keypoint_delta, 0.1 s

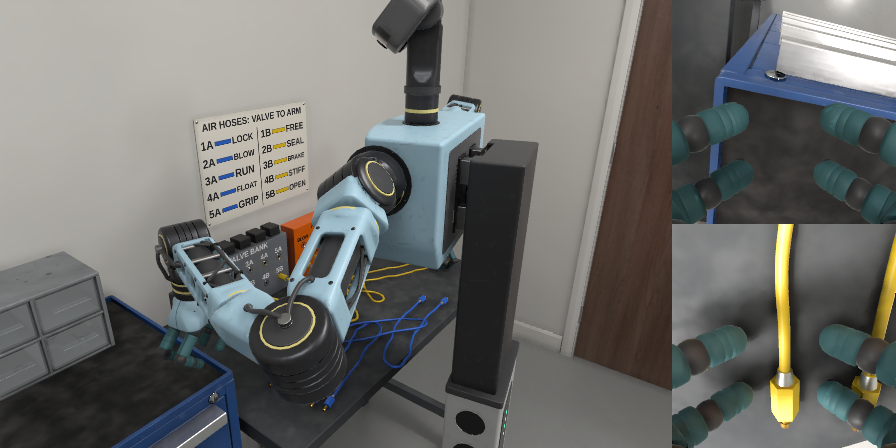R 325 733 1424, 0 100 0, -39 0 92, 35, tips 19 -26 112, 19 26 112, -19 27 112, -19 -26 112. L -240 519 677, 0 100 0, -46 0 -89, 34, tips 19 25 110, 19 -25 109, -19 -25 109, -19 25 110. Base. Camera 1549, -1 37 93, 100 2 0

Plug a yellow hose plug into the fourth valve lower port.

R500501500501500496496500504t500498500i500502501m500507502r500498501 L500500500498500496502500504t500500500i500500500m500499500r500501500 B500500500
